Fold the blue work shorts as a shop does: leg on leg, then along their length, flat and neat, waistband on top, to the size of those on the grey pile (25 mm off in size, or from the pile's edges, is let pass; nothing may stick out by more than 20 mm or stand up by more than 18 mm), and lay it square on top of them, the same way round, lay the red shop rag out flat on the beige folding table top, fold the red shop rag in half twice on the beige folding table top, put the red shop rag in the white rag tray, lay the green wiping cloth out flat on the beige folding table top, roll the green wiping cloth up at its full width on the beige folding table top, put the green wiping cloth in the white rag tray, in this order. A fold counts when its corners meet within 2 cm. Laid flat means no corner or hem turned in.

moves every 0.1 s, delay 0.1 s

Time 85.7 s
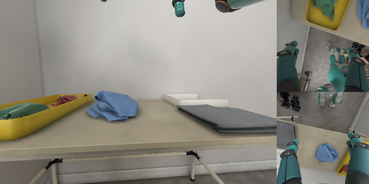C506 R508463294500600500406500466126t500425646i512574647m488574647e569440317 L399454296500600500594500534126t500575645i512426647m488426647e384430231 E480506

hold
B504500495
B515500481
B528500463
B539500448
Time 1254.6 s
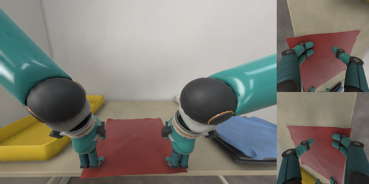C514 R525563316498586550501550414050t500466645i512533647m488533647e595486282 L467563316499587550499450587050t500534646i512467646m488467647e417458287 E500514

R499500492 L500501492
R500500496 L500501495
hold
hold
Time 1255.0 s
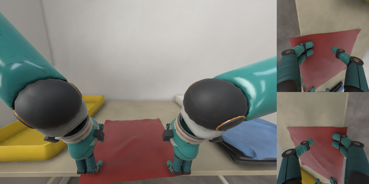C514 R525563313498586550501550414050t500466645i512533647m488533647e595486282 L467563313499586550499450586050t500534646i512467646m488467647e417458287 E500514

hold
R499499500 L500500500
R499498500 L500499500
R500497500 L500498501
R500496500 L500496500m500500499
R500496499 L500495499i500499501m500501500
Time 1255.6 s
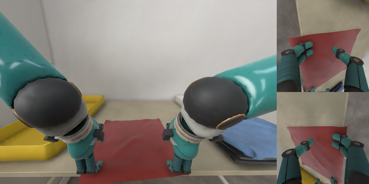C514 R524562313498586550501550414050t500466645i512533647m488533647e595486282 L467563313499587550499450587051t500534646i512465647m488466647e416458286 E500514

R500496498 L500496498501500500500i500502500
R500497496 L500497495i500503500
R499497494501500500500 L500497491501500500500
R499497492 L499497488
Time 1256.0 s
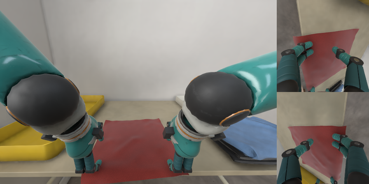C514 R524560312498586550501550414050t500466645i512533647m488533647e595485282 L467561312499586551499449586051t500534646i512465647m488467647e416457286 E500514

R500498490 L499498487501500500500
R500500490501500500500 L500499487
R501501490 L501501488501500500500
R501502489501500500500 L501502489501500500500
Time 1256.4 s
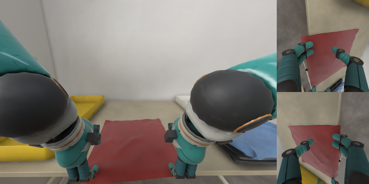C514 R524559308498586552501552414050t500466645i512533647m488533647e596485282 L467560307499585552499448585050t500534646i512467647m488467647e415457286 E500514

R501503488502500500500 L500503488501500500500
R500504488 L500504487501500500500
R500505488501500500500 L500505488502500500500
R500505489 L500505490
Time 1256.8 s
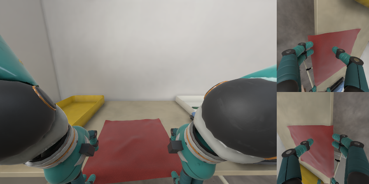C514 R525561303498584554501554416050t500466645i512533647m488533647e596488281 L467561301500584553499447584050t500534646i512467647m488467647e416460287 E500514

R499504491501500500500 L501504492
R500502495
R500501499 L500501499
hold
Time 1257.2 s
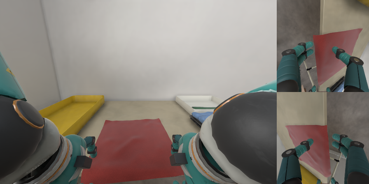C514 R525562300498584555501555416050t500466645i512533647m488533647e595490281 L468562298499584555499445584050t500534646i512467647m488467647e417463287 E500514

hold
R500498502
R500496505
R500495509499500500500
R500494511
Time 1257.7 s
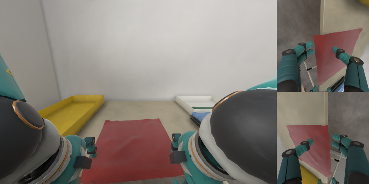C514 R524561301498584555501555416050t500466645i512533647m488533647e595490281 L468563298499584555499445584050t500534646i512467647m488467647e417463287 E500514

R500495511499500500500
R500498512499500500500
R500499514499500500500
R500499514498500500500
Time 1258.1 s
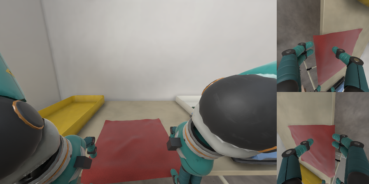C514 R524560306498585553501553415050t500466645i512533647m488533647e596487281 L468563298499584555499445584050t500534646i512467647m488467647e417463287 E500514

R500499515
R500500515499500500500
R500500513499500500500
R500500511499500500500
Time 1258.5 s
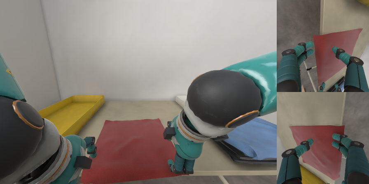C514 R524559312498586551501551414050t500466645i512533647m488533647e595485282 L468563298499584555499445584050t500534646i512467647m488467647e417463287 E500514

R500500508
R500502504499500500500
R500504503
R500505503
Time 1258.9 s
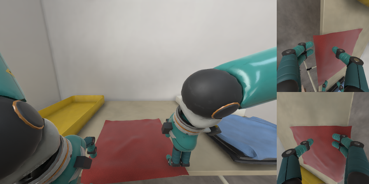C514 R524560316499587550501550413050t500466645i512533647m488533647e595484282 L468563298499584555499445584050t500534646i512467647m488467647e417463287 E500514

R500506502
R499506501
R499505501
R500504500
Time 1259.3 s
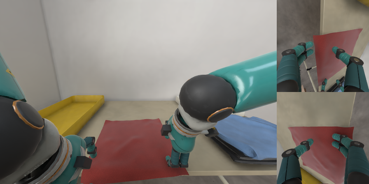C514 R524562317499587550501550413050t500466645i512533647m488533647e594485282 L468563298499584555499445584050t500534646i512467647m488467647e417463287 E500514

hold
hold
hold
R500501499
R501501497
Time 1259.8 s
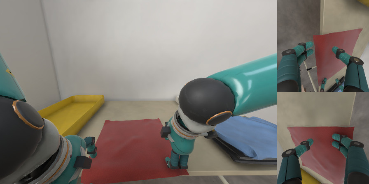C514 R524563317499587550501550413050t500466645i512533647m488533647e594486282 L468563298499584555499445584050t500534646i512467647m488467647e417463287 E500514

R501501495
R500501495
R500501495m500501500e499498501
R500501495i500502500
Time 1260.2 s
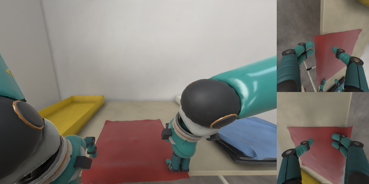C514 R524563315499587550501550413049t500466645i512531646m488532646e595486282 L468563298499584555499445584050t500534646i512467647m488467647e417463287 E500514

R500500496i500503500
Rm500502500
L500499500
hold
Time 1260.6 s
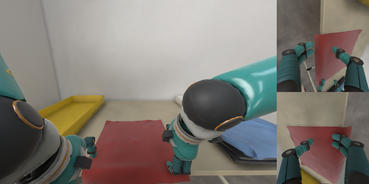C514 R524563313499587550501550413049t500466645i512532646m488532646e595486282 L468563298499584555499445584050t500534646i512467647m488467647e417463287 E500514

Ri500503501m500502501
hold
R500499500
R500498500
R500497500
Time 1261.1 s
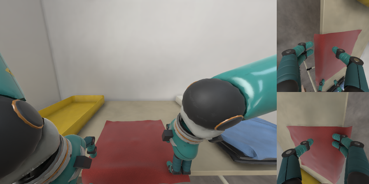C514 R524563313499587550501550413050t500466645i512533647m488533647e595486282 L468562298499584555499445584050t500534646i512467647m488467647e417463287 E500514

R500496500
R500496500i500499499m500499499
R500496500
R500496497501500500500
